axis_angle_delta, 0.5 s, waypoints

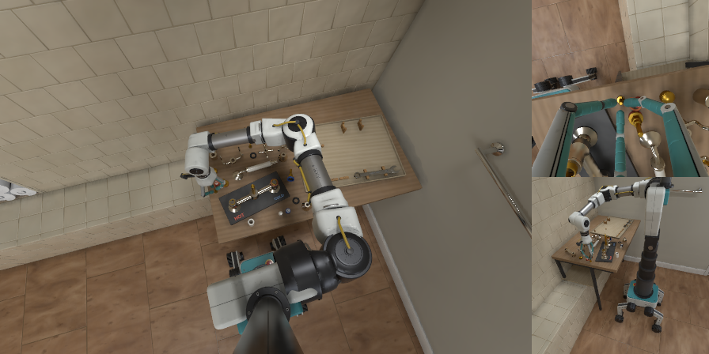R 461 100 809, 0 0 -100, 73 -69 0, 14, tips 0 -14 200, 12 7 200, -12 7 200. Base. Camera 56 -21 1866, 34 -11 -93, -30 -95 0

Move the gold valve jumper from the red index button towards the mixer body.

position: 0.0 0.0 -2.2; rotation: 0.05 -0.16 0.99 0.1; gripper: 1.5; thumb: 0.0 0.0 0.0; index: 0.0 0.0 0.0; middle: 0.0 0.0 0.0
base: 0.0 0.0 0.0
